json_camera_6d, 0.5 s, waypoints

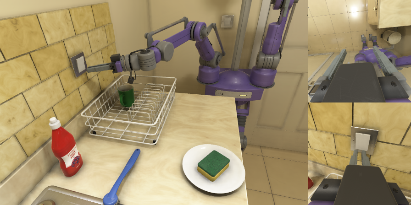R -263 -139 776, -98 13 11, 2 -52 85, 11. L 590 -369 768, 7 85 52, -96 -9 28, 80. Camera 536, -7 -85 -52
{"right": {"position": [-0.263, -0.139, 0.776], "rotation": [-0.172, -0.843, -0.511, 0.024, -0.522, 0.853], "gripper": 0.011}, "left": {"position": [0.590, -0.369, 0.768], "rotation": [-0.286, 0.515, -0.808, -0.956, -0.094, 0.279], "gripper": 0.080}}

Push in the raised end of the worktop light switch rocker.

{"right": {"position": [-0.194, -0.132, 0.755], "rotation": [-0.174, -0.844, -0.508, 0.024, -0.519, 0.854], "gripper": 0.080}, "left": {"position": [0.590, -0.369, 0.767], "rotation": [-0.287, 0.515, -0.808, -0.956, -0.095, 0.279], "gripper": 0.080}}
